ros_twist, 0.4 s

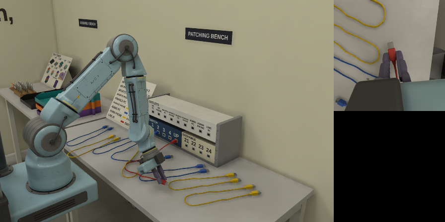R 408 -200 813, 10 -55 -83, -98 -18 0, 14. Base. Camera -250 -969 1446, 62 71 -33, 75 -66 0

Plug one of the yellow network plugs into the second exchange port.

twist: {linear: {x: -0.075, y: -0.025, z: -0.087}, angular: {x: 0.01, y: 0.01, z: -0.58}}
gripper: {position: 0.008}
cmd_vel: {linear: {x: 0.000, y: 0.000}, angular: {z: 0.000}}
